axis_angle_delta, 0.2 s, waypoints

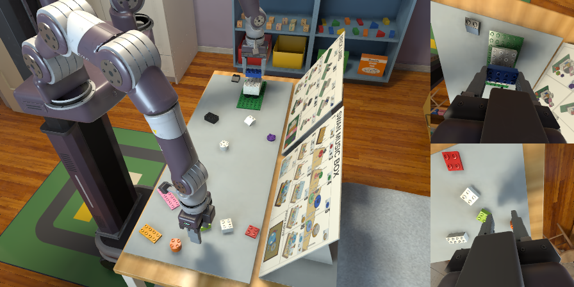R 422 -324 84, 0 0 -100, -9 -100 0, 40. L 425 402 115, -1 0 -100, 100 4 -1, 63. Base. Camera 639 -757 873, -24 67 -70, 96 27 -6

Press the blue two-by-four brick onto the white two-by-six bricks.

right position: 0.0 0.0 0.0
left position: -0.1 -0.1 -0.5; rotation: -0.03 0.11 -0.99 0.5; gripper: 5.3
base: 0.0 0.0 0.0
